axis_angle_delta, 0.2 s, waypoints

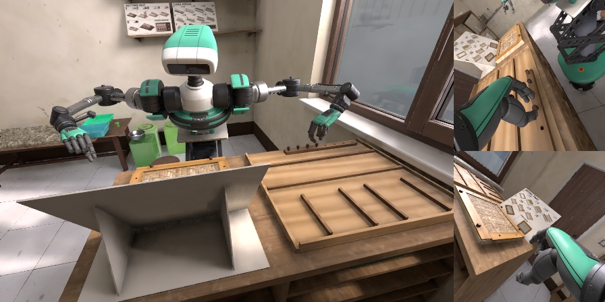R 425 -382 113, 35 33 -88, 64 60 48, 50, tips 15 2 124, 15 91 125, 6 44 74, -9 40 66, -21 40 59. L 319 521 63, 0 0 -100, -25 97 -1, 24, tips 15 -27 124, 23 -66 126, 6 -66 125, -10 -40 66, -21 -39 59. Base. Camera 1098 70 476, -87 5 -49, 8 100 -4

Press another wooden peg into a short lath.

right position: 0.0 0.0 0.0; gripper: 5.0; thumb: 0.1 0.1 0.0; index: 0.0 0.0 0.0; middle: 0.0 0.0 0.0; ring: 0.0 0.0 0.0; little: 0.0 0.0 0.0
left position: 0.0 0.0 0.0; rotation: 0.99 0.05 0.10 0.2; gripper: 2.4; thumb: -0.1 0.0 0.0; index: 0.0 0.0 0.0; middle: 0.0 0.0 0.0; ring: 0.0 0.0 0.0; little: 0.0 0.0 0.0
base: 0.0 0.0 0.0
